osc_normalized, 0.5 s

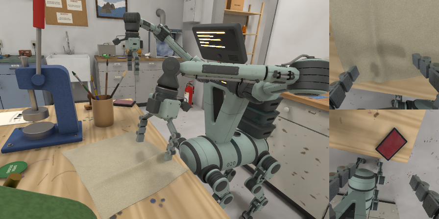R 536 -140 168, 0 0 -100, 0 -100 0, 116. L 604 342 27, 25 8 -96, 33 -94 0, 116. Camera 767 791 338, -38 -86 -36, -92 39 4

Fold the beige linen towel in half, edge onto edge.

[0.028, 0.295, -0.054, 0.004, -0.133, 0.053, -0.31, 0.228, 0.020, 0.181, 0.031, -0.107, -0.019, -0.31]
